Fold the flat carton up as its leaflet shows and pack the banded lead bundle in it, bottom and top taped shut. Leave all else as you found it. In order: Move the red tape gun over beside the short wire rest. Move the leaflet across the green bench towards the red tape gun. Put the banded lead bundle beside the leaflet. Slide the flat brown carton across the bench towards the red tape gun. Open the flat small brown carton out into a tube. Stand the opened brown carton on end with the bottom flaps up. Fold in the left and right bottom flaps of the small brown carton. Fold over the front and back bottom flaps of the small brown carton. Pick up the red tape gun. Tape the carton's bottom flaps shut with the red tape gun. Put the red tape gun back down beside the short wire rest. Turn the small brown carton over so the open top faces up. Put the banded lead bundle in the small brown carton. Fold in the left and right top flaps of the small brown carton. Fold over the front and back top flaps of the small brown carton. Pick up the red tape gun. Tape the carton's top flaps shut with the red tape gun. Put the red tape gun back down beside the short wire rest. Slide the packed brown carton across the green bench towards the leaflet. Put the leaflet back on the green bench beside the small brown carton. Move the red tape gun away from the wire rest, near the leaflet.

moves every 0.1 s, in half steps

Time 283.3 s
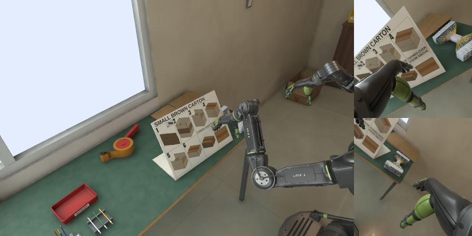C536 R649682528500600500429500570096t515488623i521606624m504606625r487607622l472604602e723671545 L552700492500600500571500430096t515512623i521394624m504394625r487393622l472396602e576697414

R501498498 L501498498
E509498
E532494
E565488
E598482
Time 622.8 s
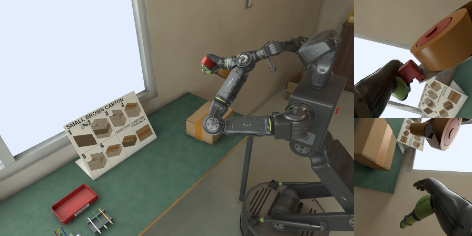C536 R583659588473567569405494469096t515488623i521606624m504606625r488607621l473603603e677640610 L522633521424565501538545419000t505447602i519467573m506467573r491473572l481471573e530663460

L487534457503458475500e485398413
L472540438507454477500e495402395
L460546422510456480500e504436398
L453544417511460484500e508472410
L449542418509462488500e507496418
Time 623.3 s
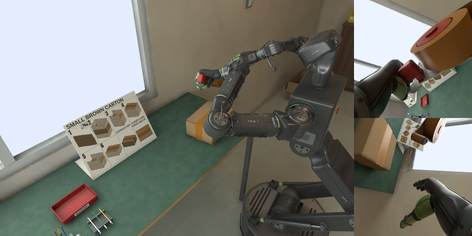C536 R583659588473567569405494469096t515488623i521606624m504606625r488607621l473603603e677640610 L515645504438575479570541441000t505447602i519467573m506467573r491473572l481471573e529643436

L447540422508466491500e509512430
L447536422509468495500e510524434
L447534422508468497500e512524440
L447532422508468497500e514522443
L444532422508466497500e515522445
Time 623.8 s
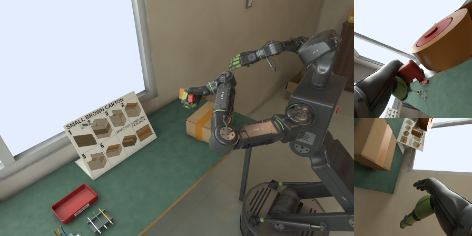C536 R583659588473567569405494469096t515488623i521606624m504606625r488607621l473603603e677640610 L498657480451579464587540471000t505447602i519467573m506467573r491473572l481471573e533648418

L445532419509468498500e519520447
L449532418509468498500
L451532417509468498500
L449534421509468498500
L446536421509468498500
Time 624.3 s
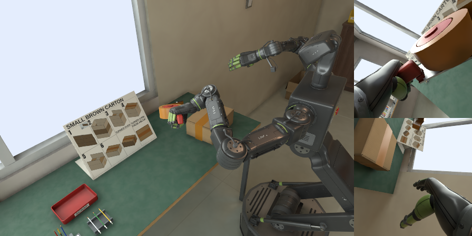C536 R583658588473567569405494469096t515488623i521606624m504606625r488607621l473603603e677640610 L484668457465582456592540501000t505447602i519467573m506467573r491473572l480471573e538654406

L446534421509468498500
L449534421509468498500
L449534421507468499500e513506477
L449534421507470499500e509502485
L444534422510468500500e505504494
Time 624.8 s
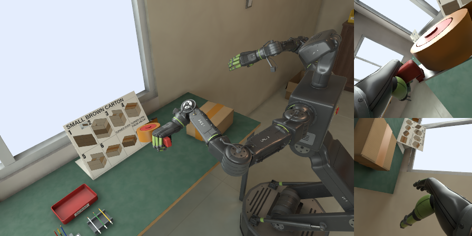C536 R583658588473567569405494469096t515488623i521606624m504606625r488607621l473603603e677640610 L469679434481585452588537530000t505447602i519467573m506467573r491473572l480471573e541656401

L444532422508468501500e500506500
L445530419508470501500
L446534421508470501500
L447542425508472501500
L451554437506476501500
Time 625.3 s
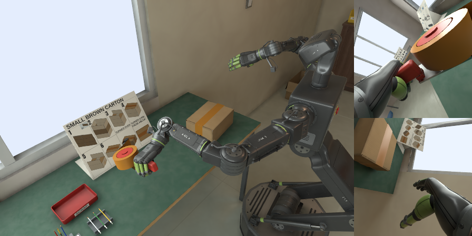C536 R583658588473567569405494469096t515488623i521606624m504606625r488607621l473603603e677640610 L454691412497588453576533556000t505447602i519467573m506467573r491473572l480471572e539659404

L456566450506482501500
L464580470505490504500
L472588484
L486578495e494522518
L497558502504502502500
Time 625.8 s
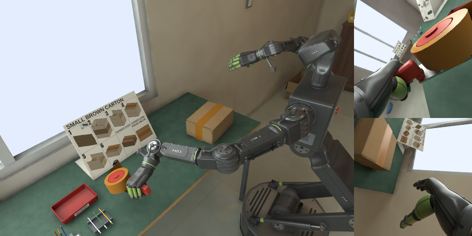C536 R583659588473567569405494469096t515488623i521606624m504606625r488607621l473603603e677640610 L447714405500589454572532562000t505447602i519467573m506467573r491473572l480471572e535665412

L503544508506500501500
L506544505506500501500
L505544504504500499500
L502544503
L502532503
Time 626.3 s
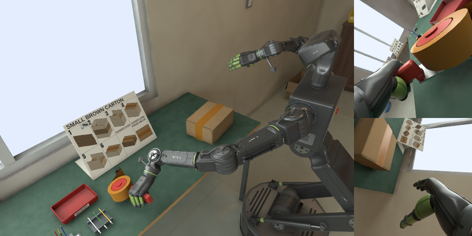C536 R583658588473567569405494469096t515488623i521606624m504606625r488607621l473603603e677640610 L447726406503589455572529562000t505447602i519467573m506467573r491473572l480471572e535670416

L502520503
L503508500502500503500
hold
hold
L503496500500500500500
